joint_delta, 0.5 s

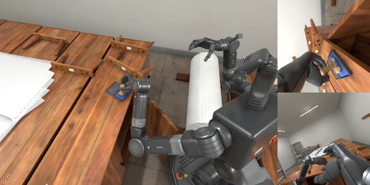R joints 63 20 -3 119 -90 71 -134, 466 -56 653, -26 93 -27, 83 36 42, 85, tips 15 -3 124, 21 96 126, 4 97 125, -12 97 122, -28 98 106. L joints 57 39 -13 114 32 -89 -50, 624 343 445, 53 60 -60, -62 76 21, 26, tips 15 -24 124, 21 -66 126, 4 -66 125, -13 -59 121, -28 -61 109. Torso joints 105. Camera 41 576 1182, 53 -31 -79, -51 -86 0

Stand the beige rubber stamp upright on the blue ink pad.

R500500500500500500500472t500515500i500487500m500488500r500487500l501488504 L500500500500500500500523t500512500i500485500m500486500r500481500l500481501
